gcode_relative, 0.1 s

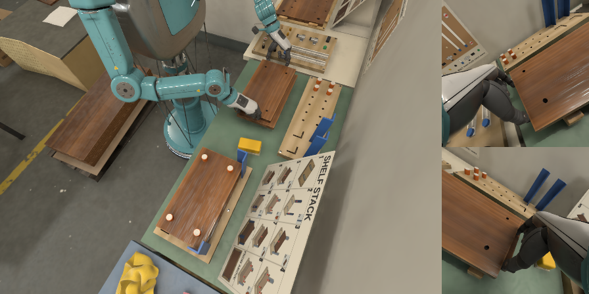R 457 -145 59, 0 23 -97, 100 -1 0, 47, tips 11 4 124, 12 89 125, 6 44 71. L 460 163 59, 0 -23 -97, -100 0 0, 48, tips 12 -4 124, 14 -89 125, 6 -44 74. Base. Camera 640 -640 808, -26 37 -89, 89 46 -6

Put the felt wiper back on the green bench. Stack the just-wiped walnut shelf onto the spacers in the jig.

T1 G91 G1 X-0.2 Y0.4 Z1.2 A0.0 B0.0 C0.0 S45.2
T1 M100 (middle) 0.0 0.0 1.3
T2 G91 G1 X0.0 Y0.1 Z1.4 A0.0 B0.0 C0.0 S45.2
T2 M100 (thumb) 1.5 -1.0 0.3
